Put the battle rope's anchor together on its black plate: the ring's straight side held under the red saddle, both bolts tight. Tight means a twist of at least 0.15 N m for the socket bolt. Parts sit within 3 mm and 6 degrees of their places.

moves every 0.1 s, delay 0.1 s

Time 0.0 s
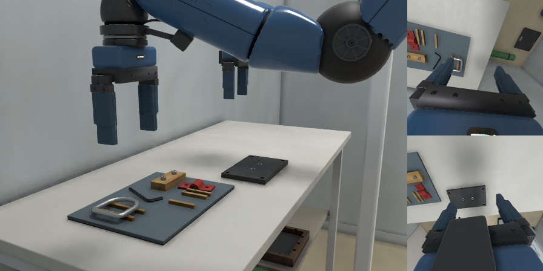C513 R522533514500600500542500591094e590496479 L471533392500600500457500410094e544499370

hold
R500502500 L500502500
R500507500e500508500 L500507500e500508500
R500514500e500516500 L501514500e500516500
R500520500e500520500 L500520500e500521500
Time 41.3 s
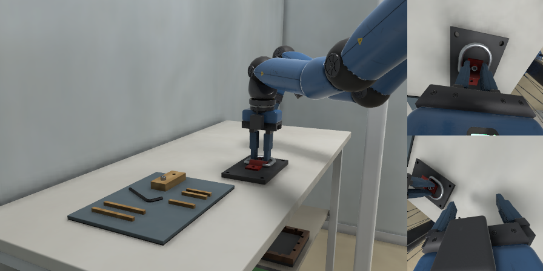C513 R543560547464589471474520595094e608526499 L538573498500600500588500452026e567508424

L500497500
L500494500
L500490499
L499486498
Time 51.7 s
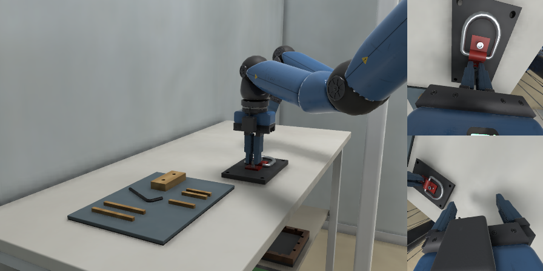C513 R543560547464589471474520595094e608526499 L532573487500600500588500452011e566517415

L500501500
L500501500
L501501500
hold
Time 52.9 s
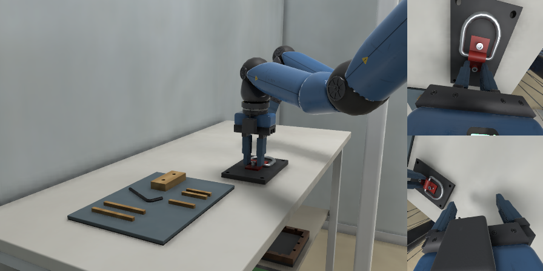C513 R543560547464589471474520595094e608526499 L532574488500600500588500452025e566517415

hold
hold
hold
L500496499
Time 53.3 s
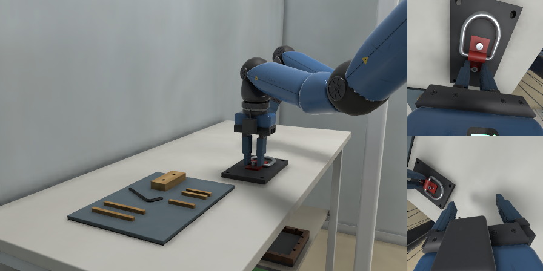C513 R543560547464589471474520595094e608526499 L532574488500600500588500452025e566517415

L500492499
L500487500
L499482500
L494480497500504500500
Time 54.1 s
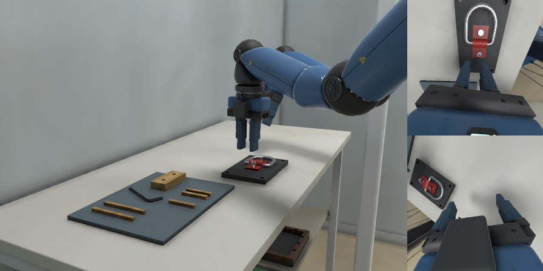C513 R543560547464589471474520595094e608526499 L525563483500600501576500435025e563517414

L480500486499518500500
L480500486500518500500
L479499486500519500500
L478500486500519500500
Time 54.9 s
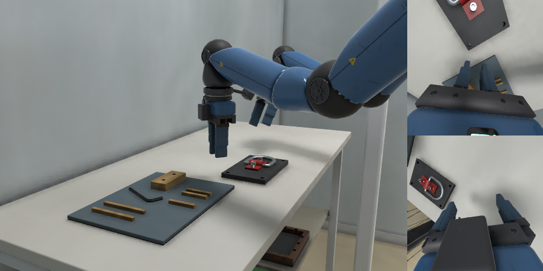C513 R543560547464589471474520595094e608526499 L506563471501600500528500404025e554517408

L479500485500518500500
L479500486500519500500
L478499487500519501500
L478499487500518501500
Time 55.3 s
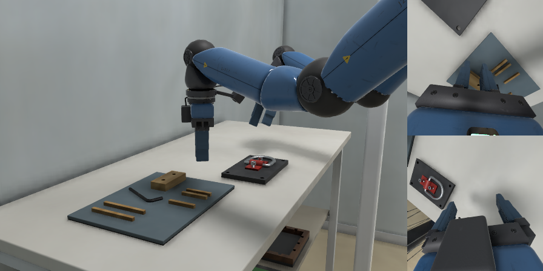C513 R543560546464589471474520595094e608526499 L497563465501600500503500400025e550516406

L478500486500518500500
L478499486500518500500
L478498486500518500500
L479500486500519500500
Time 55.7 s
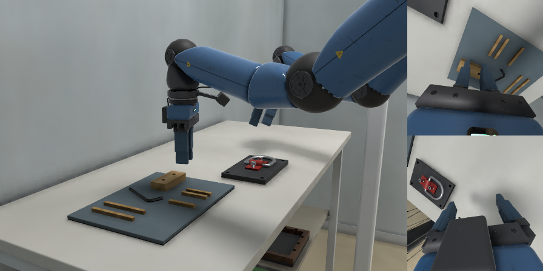C513 R543560547464589471474520595094e608526499 L487563459501600500475500403025e545514404

L480501486500519500500
L479500486500518501500
L479499486500518501500
L480499486500518500500
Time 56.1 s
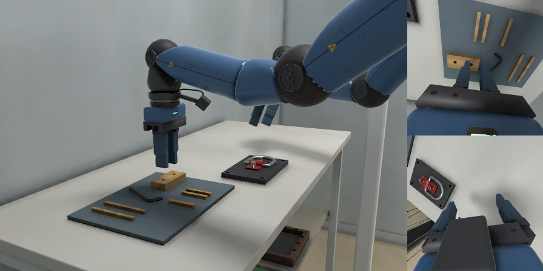C513 R543560547464589471474520595094e608526499 L477563452500600500445500416025e538510401

L480499486500518500500
L481500487500519500500
L481502488500518500500
L485509490500514500500
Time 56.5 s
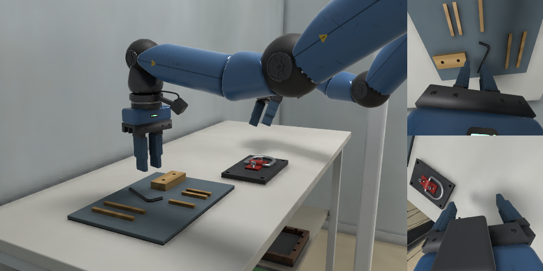C513 R543560546464589471474520595094e608526499 L468564446501600500424501435025e533505399

L489516492500510501500
L494518496500505501500
L498516499
L499511500
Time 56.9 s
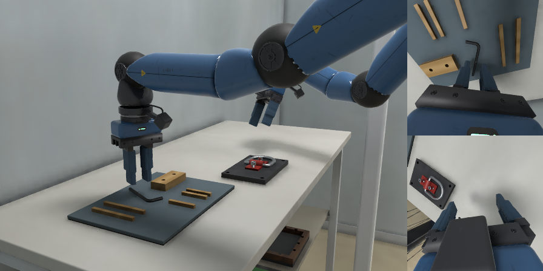C513 R543560546464589471474520595094e608526499 L465571444500600500418500443025e530503399

L499507500
hold
hold
hold
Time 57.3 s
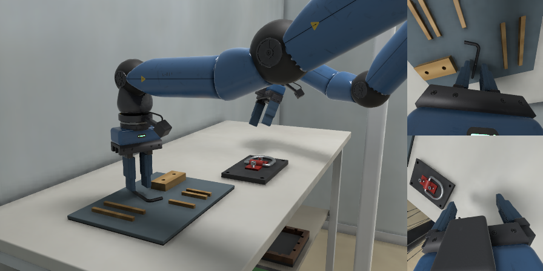C513 R543560547464589471474520595094e608526499 L464573444500600500418500442025e530502399

L501501500500500500503
L501502500500500500497
L501503500
L501504500500500500492
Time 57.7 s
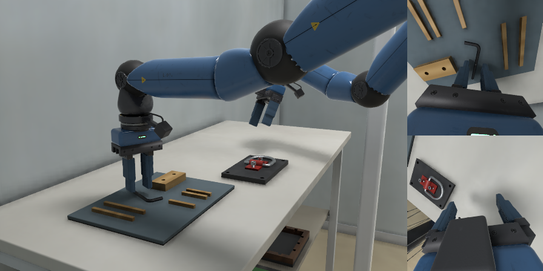C513 R543560547464589471474520595094e608526499 L465574444500600500418500442028e530502399

L501505500
L500505500500500500490
L499504500
L499503500
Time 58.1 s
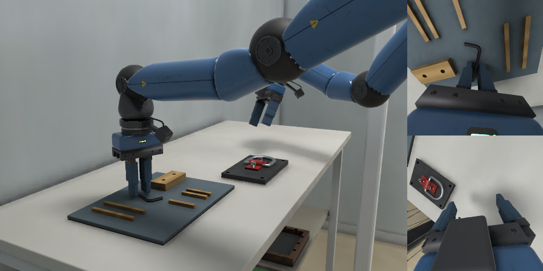C513 R543560547464589471474520595094e608526499 L465576444500600500418500442018e530501400

L499502499
L500501499
hold
L501500500500500500503
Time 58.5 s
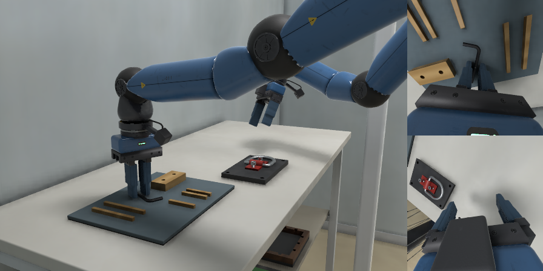C513 R543560547464589471474520595094e608526499 L464577444500600500418500442018e529500400

hold
hold
hold
L500500500500500500496
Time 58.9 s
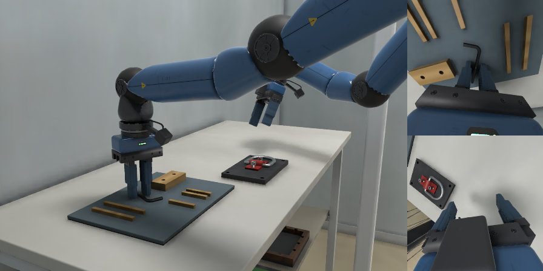C513 R543560547464589471474520595094e608526499 L465577444500600500418500442021e529500400

hold
hold
L500500500500500500506
L500500499500500500505
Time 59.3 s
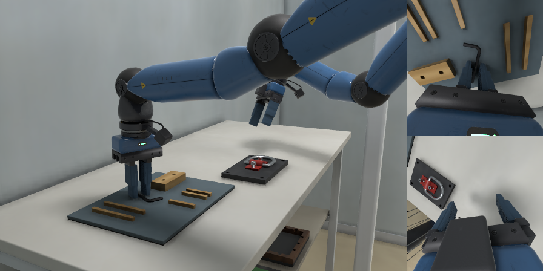C513 R543560547464589471474520595094e608526499 L465577444500600500418500442017e529500400

L499500499
hold
hold
hold
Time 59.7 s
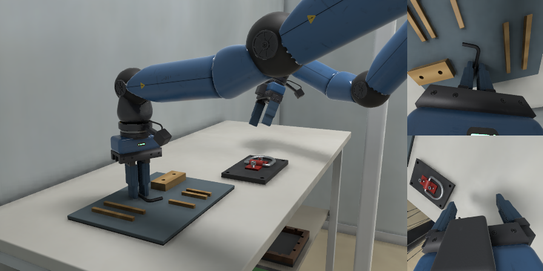C513 R543560547464589471474520595094e608526499 L464578444500600500418500442014e528499400

L500500500500500500486
hold
hold
hold
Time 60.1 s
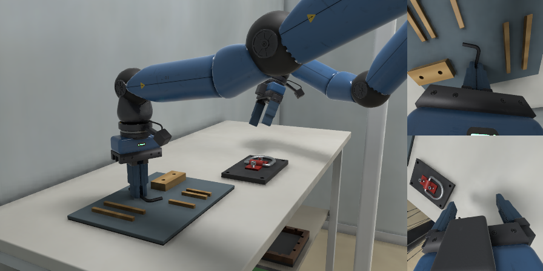C513 R543560547464589471474520595094e608526499 L464578444500600500418500442006e528499400

hold
hold
R500498500 L500498500e501499500
R500493500e500493500 L500493500e501494500
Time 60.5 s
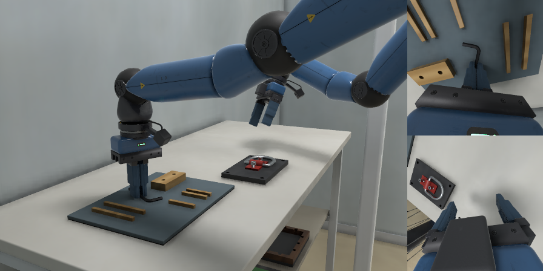C513 R543560547464589471474520595094e608526499 L464578444500600500418500442006e528499400

R500485500e500486499 L501485500e501486500
R501479500e500481500 L501479499e501483499
R501474499e500479500 L501474499e502485498
R501475499e500480500 L501475499e502484499
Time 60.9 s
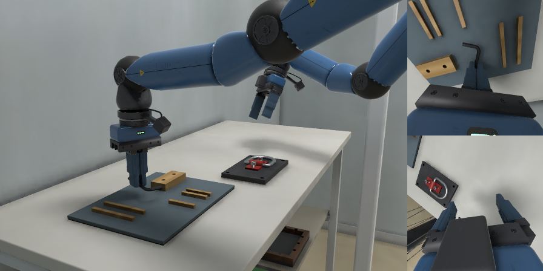C513 R543552547464589471475520595094e608521499 L464570444500600500418500442006e529494400

R500479500e500480500 L500479500e500480500
R500481500e500481500 L500481500e500480500
R500481500e500481500 L500481500e500480500
R500481500e500481499 L500481500e500480500
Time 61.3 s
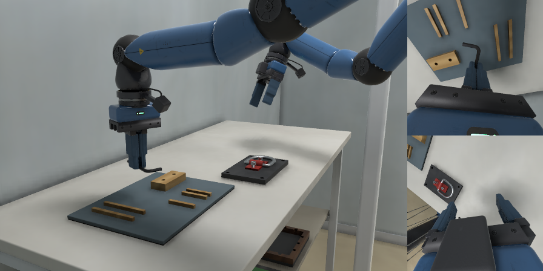C513 R543542547464589471474520595094e608512499 L464561444500600500418500442006e529486400

R500481500e500481500 L500480500e500480500
R500481500e500481499 L500481500e500480500
R501481499e500481499 L500481500e500481500
R501482499e501482499 L501482500e500481500
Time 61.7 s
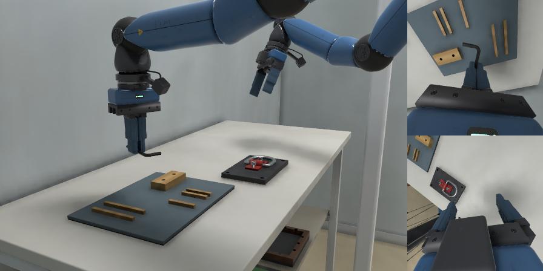C513 R543534547464589471474520595094e608503499 L464552444500600500418500442006e529477400

R500487500e501482498 L501487499e499477501
hold
R500499500
hold
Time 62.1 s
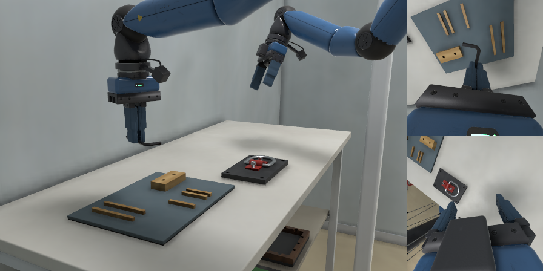C513 R543530546464589471474520594094e608497499 L465548443500600500418500442006e529469400

hold
hold
R500499498500501500460 L503498500500499499500
R499499495499501499460 L506498500500497498500
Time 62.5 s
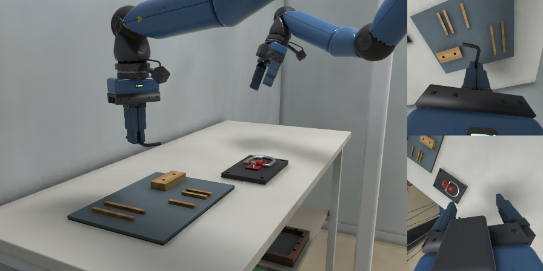C513 R543530546464589471475520595094e608497499 L465548444501600500419501442006e529470400

R498499492499501499460 L509499499500494497500
R497499489498502499460 L512499498500492495500
R495500485497503498460 L516498498501490494500
R493500482497504497471 L519497499501487492500
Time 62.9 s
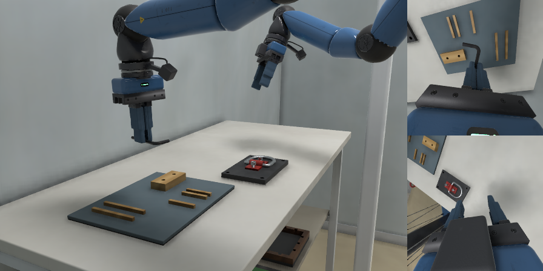C513 R542530542465589470478523595050e608497497 L469547443506600500425505434006e530472399

R493499480497504497500 L521497499501486491500
R493499480497504497500 L521497499501486491500
R492499480496504497500 L521497499501485491500
R492499480496504497500 L521496501500485490500
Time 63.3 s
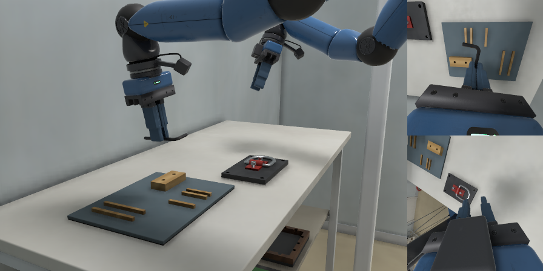C513 R538530533468589467486529595028e607500492 L479546443520598506445516418006e534480396

R492498481496504497500 L520496502500485490500
R493498481496504498500 L518496502501485491500
R494498480496504498500 L517498502501485491500
R494498479496504497500 L516500503501485491500
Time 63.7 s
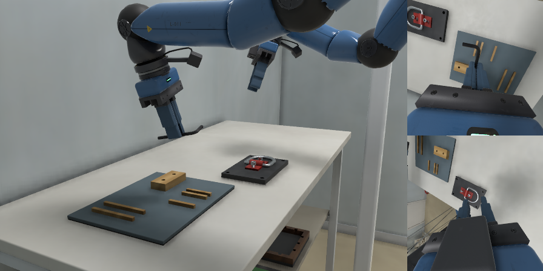C513 R535529524469588464493535593028e606501489 L487545444532594512468523408006e536484393

R493498480497503497500 L514499504501485491500
R493499481497503497500 L514499505501485490500
R492498482496504497500 L514498506501485490500
R492497482496504497500 L513499506501485491500
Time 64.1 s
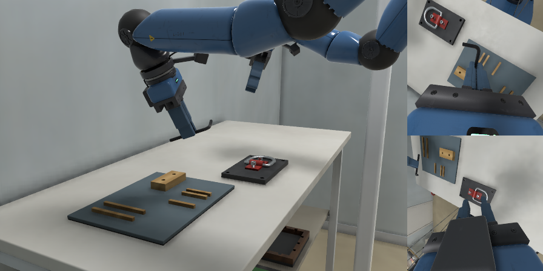C513 R532529516471588462500540592028e605502486 L493545446540589521491527404006e537486392

R492498481496504497500 L512500507501485491500
R493499480496504497500 L512500507501485491500
R492500480496504498500 L511501507501485491500
R492500480497504498500 L510501508501485491500
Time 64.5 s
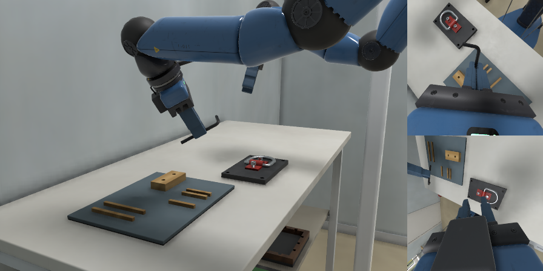C513 R529528508473587459507545589028e603502484 L498545449546583532517527405006e539489389

R492500480497504497500 L509500508501485491500
R492499481496504497500 L508500509501485491500
R493498481496504497500 L508500510501485491500
R493498480496504497500 L508500510501485491500
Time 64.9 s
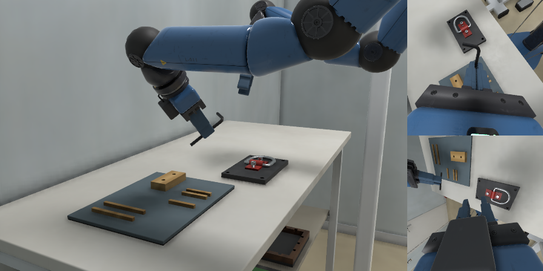C513 R525528498474586455516549586028e602503480 L503545454548575546546523414006e543493386

R492498480496504497500 L507500509501485491500
R492498481497504498500 L508501508501485491500
R492498482497504498500 L507501509501485491500
R492499482496504497500 L507500509501485491500
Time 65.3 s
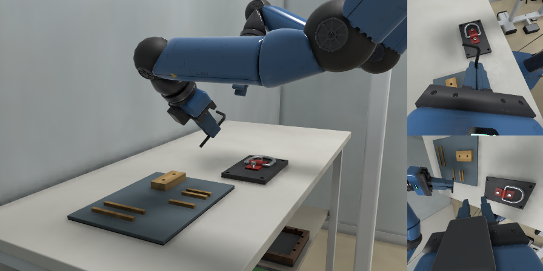C513 R521527489475584453523553582028e601503477 L506546458546567558567516428006e547497383

R492499482496504497500 L507500509501485491500
R492499480496504497500 L507500509501485491500
R493500480496504497500 L507501508501486492500
R494501481497503498500 L506501507501487493500
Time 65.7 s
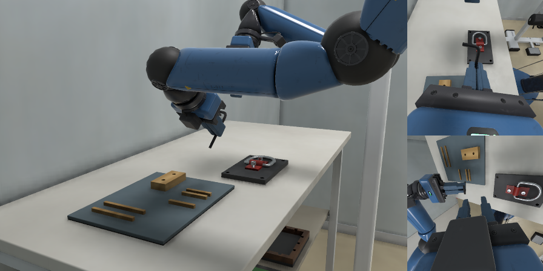C513 R518527480476583449531556577028e599503474 L509546462540561568583507445006e553502380

R495504483498503498500 L504500506501490494500
R496507485 L503500504501492495500
R496509489499501500500 L502500503500495497500
R497508493 L502500502500497499500
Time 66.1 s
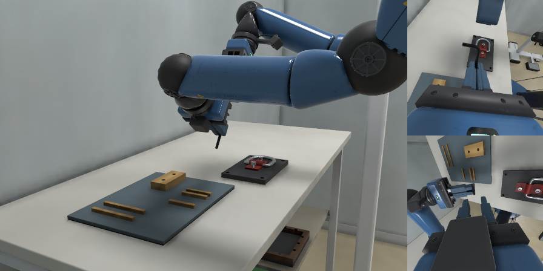C513 R516530474476582448534557575028e599504472 L510546464536557574590501456006e556504379

R498506497
R499503498
R500501499
hold
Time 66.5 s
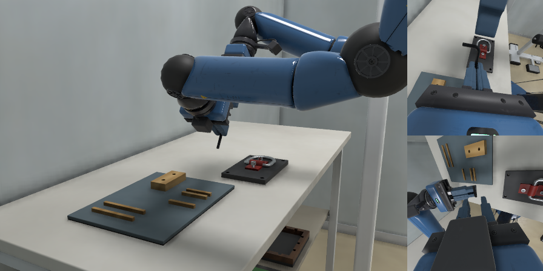C513 R515532473476582448535557574028e600504471 L510546464535557574590501457006e558504378

hold
hold
R500500499500500500503
R500502499500500500497
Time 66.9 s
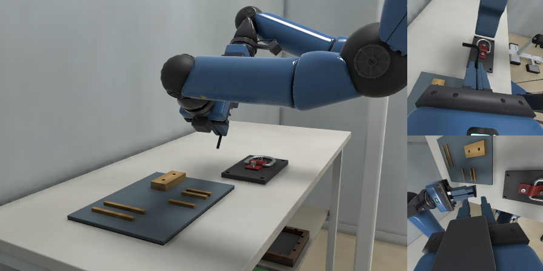C513 R515532472476582448535557574028e600504471 L510546464535557574590501457006e558504378

R499503498
R498504497500500500495
R498506496500500500505
R498508496
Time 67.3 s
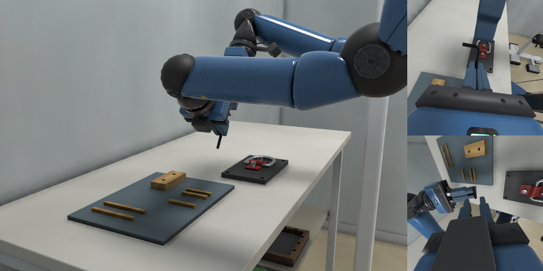C513 R514534471476582448535557574023e600504471 L510546464535557574590501457006e558504378

R498508496
R498508495
R498508495
R498507496500500500497
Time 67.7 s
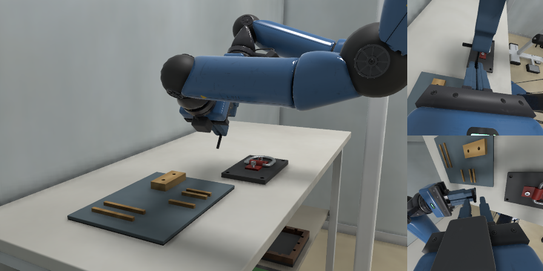C513 R513538469476582448535557574023e600504470 L510546464535557574590501457006e558504378

R498505497500500501507
R498505497500500501505
R499504497
R500502498
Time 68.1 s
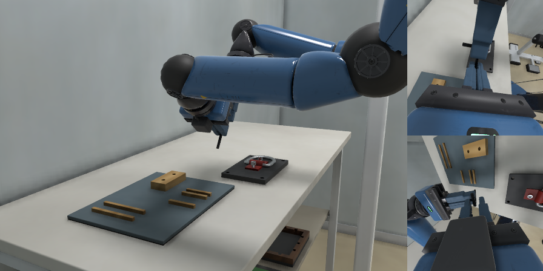C513 R512541468475582448534558574020e600505469 L510546464535557574590501457006e558504378

hold
R500500499
hold
hold
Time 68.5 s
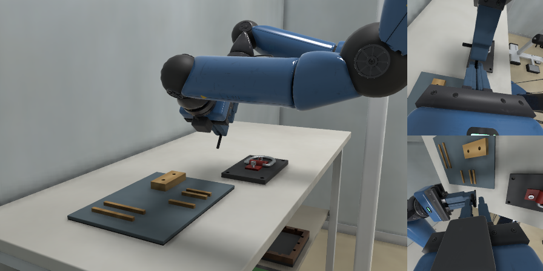C513 R512541468475582448534558574018e600505469 L510546464535557574590501457006e558504378

hold
hold
R500499500500500500482
hold
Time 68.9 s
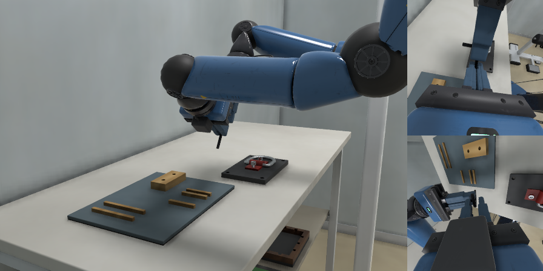C513 R512541468475582448534558574018e600505469 L510546464535557574590501457006e558504378

hold
hold
hold
hold
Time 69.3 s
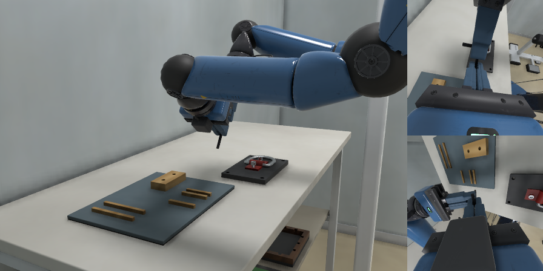C513 R512541468475582448534558574006e600505469 L510546464535557574590501457006e558504378

hold
hold
hold
hold
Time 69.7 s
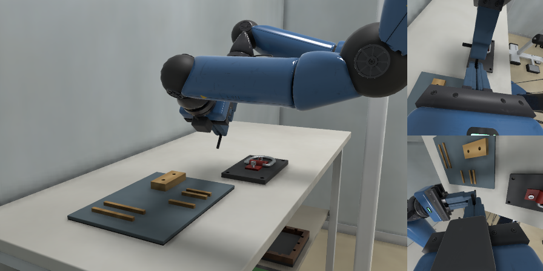C513 R512541468475582448534558574005e600505469 L510546464535557574590501457006e558504378

L501500500500500499518
hold
R500500500
hold
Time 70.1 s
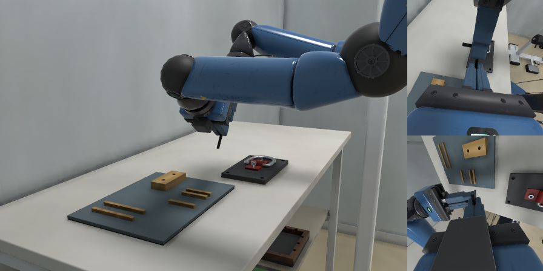C513 R512541468476582448534558574005e600505469 L510546464535557574590500457010e557504378

hold
hold
hold
hold
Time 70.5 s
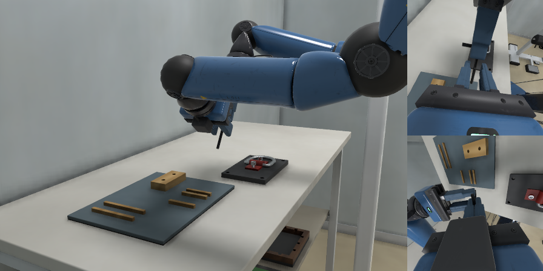C513 R512541468475582448534558574005e600505469 L511546464535557574590500457024e557504379

L499498498
L498496496
L497494493
L496492490
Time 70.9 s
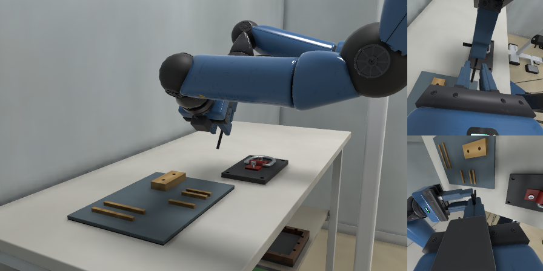C513 R512541468475582448534558574005e600505469 L510545463535557574590500457024e557504378

R501499500501499501500 L495490487
R501499500502497502500 L494490486
R501500500502495503500 L494490487
R501500501502493504500 L495490487
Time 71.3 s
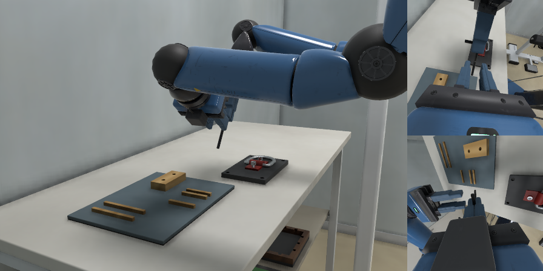C513 R512541468475582448529557577005e600505469 L507540457535557574590500457024e557505375

R501500502504490505500 L495491488
R501499502505488506500 L496492490
R503499503506486507500 L497494494
R504499504507486507500 L498496497
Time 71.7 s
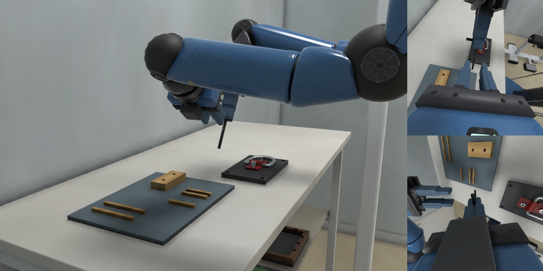C513 R513541469477583450509553584005e600505469 L505537452535557574590500457024e557505374

R505499505508486507500 L499498498
R506498505508485506500
R507499505508485505500
R507500506509485505500
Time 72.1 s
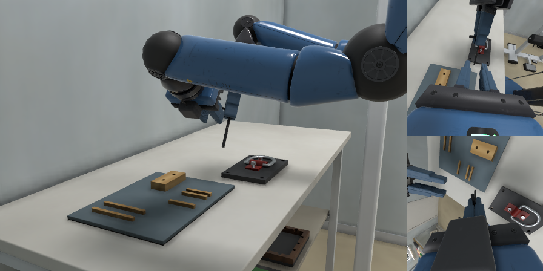C513 R515540471479586454488544589005e600505469 L505537452535557574590500457024e556505374

R507500506509485505500
R507500507509485504500
R507501507509485503500
R508502508509485503500
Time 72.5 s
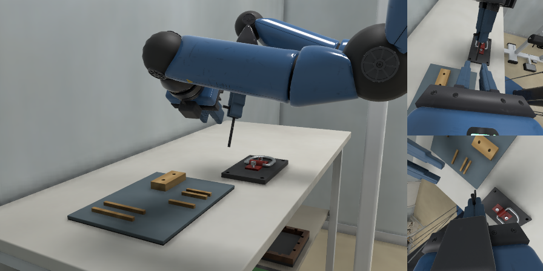C513 R518540474482591462464530588005e601505468 L505537452535557574590500457024e556505374

R509503508509484503500
R508503508509484502500
R508502508509484502500
R508502508509484502500
